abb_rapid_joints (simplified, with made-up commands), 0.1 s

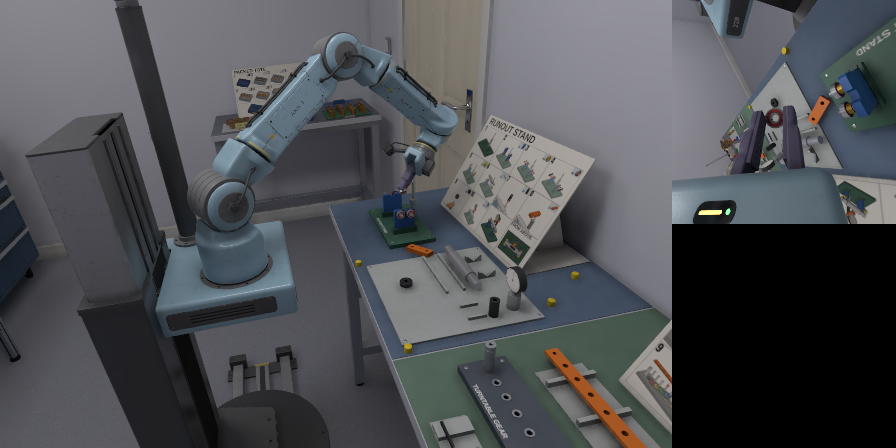R joints -27 49 -16 86 -37 111 11, 499 103 155, -63 -36 -69, 33 68 -66, 21. Torso joints 537. Base. Camera 165 -891 611, 13 88 -46, 98 -19 -8
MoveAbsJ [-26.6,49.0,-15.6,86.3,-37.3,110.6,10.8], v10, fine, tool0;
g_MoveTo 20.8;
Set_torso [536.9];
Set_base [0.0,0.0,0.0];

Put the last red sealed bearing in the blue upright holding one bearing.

MoveAbsJ [-36.0,52.5,-19.3,80.8,-40.6,117.8,24.2], v400, fine, tool0;
g_MoveTo 10.2;
Set_base [0.0,0.1,0.0];
